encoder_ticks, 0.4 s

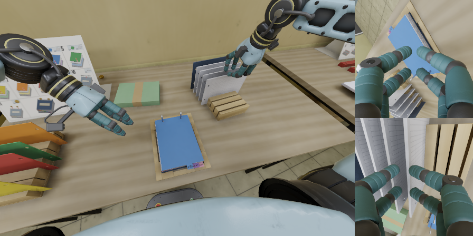R joints -29 120 41 105 -70 73 24, 507 -311 172, 32 5 -95, -94 -15 -32, 12, tips 18 -27 132, 19 1 127, -19 1 127, -19 -27 131. L joints -19 140 24 122 -6 61 74, 333 108 157, -28 -56 -78, 51 60 -61, 6, tips 18 11 131, 19 -10 131, -19 -11 131, -19 11 131. Torso joints 605. Base. Camera 125 -14 446, 58 -10 -80, -18 -98 0
1713,3416,2514,3237,1246,2880,2325,12,18,-27,132,19,1,127,-19,1,127,-19,-27,131,1835,3642,2318,3430,1982,2747,2887,6,18,11,131,19,-10,131,-19,-11,131,-19,11,131,605,0,0,2048

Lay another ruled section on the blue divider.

1713,3417,2514,3237,1247,2881,2325,13,18,-27,132,19,1,127,-19,1,127,-19,-26,132,1929,3577,2308,3386,1818,2931,2800,6,18,11,131,19,-11,131,-19,-12,132,-19,12,132,604,0,0,2048
